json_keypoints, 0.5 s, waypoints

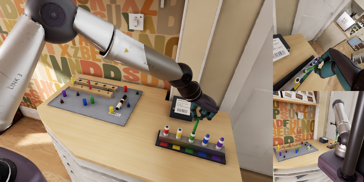R 515 -491 190, 1 -2 -100, 39 -92 2, 1, tips 16 34 124, 16 56 126, 7 45 63, -10 43 56, -22 41 51. Base. Camera 18 -400 643, 76 26 -59, 32 -95 0
{"arm": {"points": [513.3, -488.7, 309.9, 510.6, -481.0, 189.8, 518.9, -500.6, 190.2], "thumb": [15.6, 34.0, 124.1], "index": [16.3, 55.5, 125.7], "middle": [6.7, 45.0, 62.6], "ring": [-10.0, 42.9, 55.7], "little": [-21.9, 41.4, 50.5]}, "base": [0.0, 0.0, 0.000]}

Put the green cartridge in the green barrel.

{"arm": {"points": [513.2, -488.9, 302.0, 510.7, -481.8, 181.8, 518.4, -500.2, 182.2], "thumb": [17.0, 44.8, 121.0], "index": [18.0, 44.6, 121.9], "middle": [6.7, 45.0, 62.5], "ring": [-10.2, 43.2, 55.6], "little": [-21.5, 41.4, 50.5]}, "base": [0.0, -0.2, 0.000]}
